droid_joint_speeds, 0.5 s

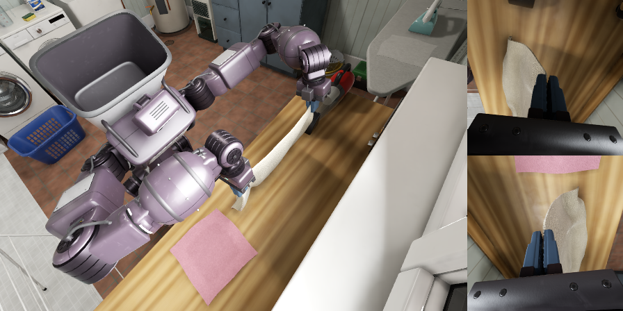R joints 150 55 -80 103 -73 94 -9, 662 -15 233, 17 -1 -98, -98 1 -17, 3. L joints 140 102 -78 108 105 -98 129, 665 381 234, 17 -1 -98, 98 0 17, 3. Torso joints 78. Camera 879 -204 820, -43 37 -82, 76 64 -11

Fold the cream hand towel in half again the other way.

[-0.16, -0.07, -0.13, -0.19, -0.28, -0.18, -0.18, 0.96, -0.22, -0.15, -0.07, -0.17, -0.21, 0.35, -0.08, 0.96, 0.000]
